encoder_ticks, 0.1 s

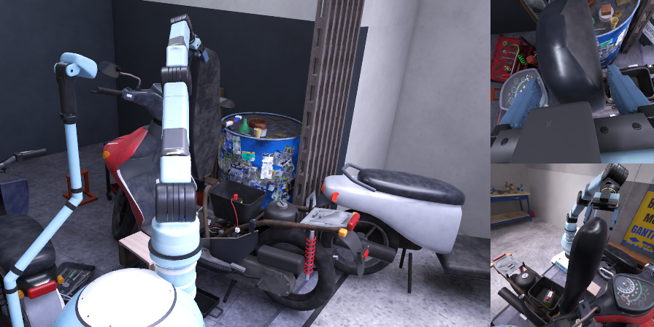R joints -51 45 -9 28 -15 69 38, 832 640 1334, 67 21 -72, 20 -98 -10, 94. Camera -631 -955 1674, 70 59 -39, 66 -74 7
1467,2560,1945,2364,1879,2827,2484,94

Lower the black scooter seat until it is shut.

1468,2559,1945,2365,1879,2828,2483,54
